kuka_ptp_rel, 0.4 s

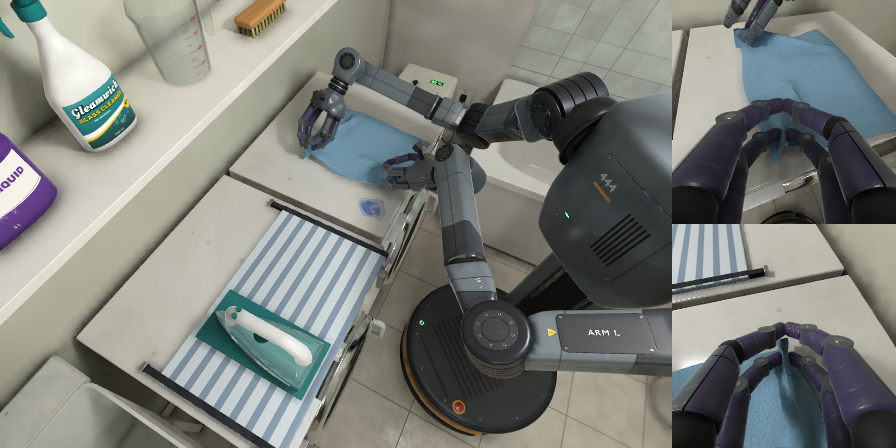R joints -12 37 49 77 -102 87 -166, 505 -648 55, 61 38 -70, 53 -85 0, 0, tips 22 -4 177, 22 8 177, -22 11 177, -22 -9 177. L joints 67 -15 -100 94 -159 56 -27, 293 -468 57, 35 -73 -59, -90 -43 0, 0, tips 22 4 177, 22 -8 178, -22 -11 177, -22 10 177. Torso joints 679. Camera 683 194 909, -17 -52 -84, -96 29 1

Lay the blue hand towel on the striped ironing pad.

R: PTP_REL {A1 -1.31, A2 -3.16, A3 3.65, A4 8.01, A5 -0.52, A6 -0.33, A7 6.79}
L: PTP_REL {A1 2.54, A2 2.62, A3 2.49, A4 5.23, A5 2.45, A6 2.51, A7 -0.53}
